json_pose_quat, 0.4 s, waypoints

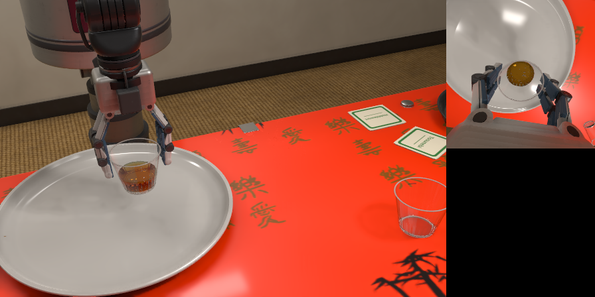R 528 -28 109, 0 1 -100, 0 100 1, 84. Camera 1260 -115 570, -80 26 -53, 34 94 -4
{"arm": {"position": [0.528, -0.028, 0.109], "rotation": [0.000, 0.000, -1.000, -0.003], "gripper": 0.084}}

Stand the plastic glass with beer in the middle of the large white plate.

{"arm": {"position": [0.531, -0.064, 0.096], "rotation": [0.000, 0.000, -1.000, -0.001], "gripper": 0.083}}
